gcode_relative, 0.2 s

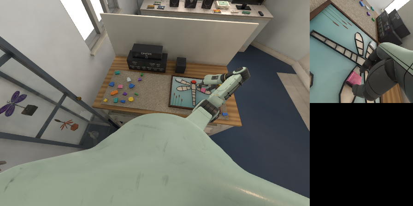R 640 -337 56, 16 -5 -99, 30 95 0, 22, tips 19 28 148, 20 86 150, 8 54 77, -14 51 68. Camera 94 7 746, 47 5 -88, 12 -99 0

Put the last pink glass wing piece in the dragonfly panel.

G91 G1 X1.6 Y17.3 Z13.0 A0.0 B0.0 C0.5 S23.1
M100 (middle) 0.0 -1.4 5.3
M100 (ring) 0.0 -1.7 5.0
